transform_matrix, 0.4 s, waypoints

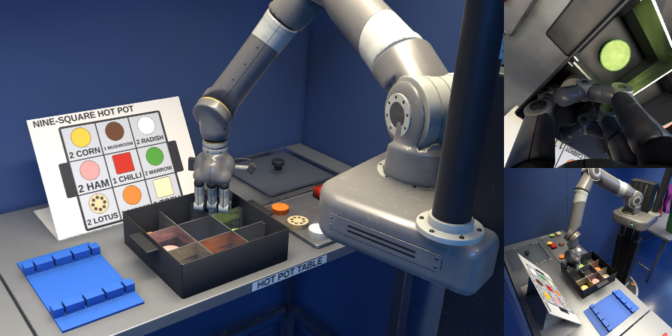R 611 -62 40, -1 1 -100, -55 84 2, 55, tips 0 -65 184, 30 -26 118, 0 13 190, -30 -25 119. Base. Camera -329 878 725, 61 -70 -38, -75 -67 3
matrix: -0.838 -0.546 -0.007 0.611 -0.546 0.838 0.015 -0.062 -0.003 0.016 -1.000 0.040; gripper: 0.055; thumb: 0.000 -0.065 0.184; index: 0.030 -0.026 0.118; middle: 0.000 0.013 0.190; ring: -0.030 -0.025 0.119
base: 0.000 0.000 0.000

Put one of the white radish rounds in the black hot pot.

matrix: -0.842 -0.540 -0.005 0.610 -0.540 0.842 0.007 -0.063 0.000 0.008 -1.000 0.053; gripper: 0.058; thumb: 0.000 -0.068 0.183; index: 0.031 -0.026 0.118; middle: 0.000 0.014 0.190; ring: -0.030 -0.026 0.120
